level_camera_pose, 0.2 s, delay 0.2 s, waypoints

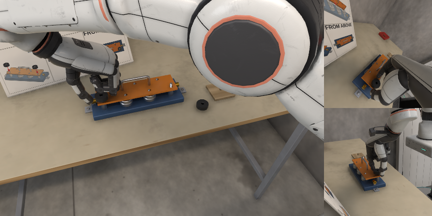R -167 432 473, 0 100 -1, 88 0 47, 27, tips 21 34 176, 21 100 178, 9 63 100, -14 56 91, -31 55 83. Camera 507, 0 72 70, 100 0 0
R458608368500600499588500547027t500500500i500500500m500500500r500500500l500500500

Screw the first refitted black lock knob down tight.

R458608368500600499582500558027t499501500i500499500m500500503r500501502l501500502
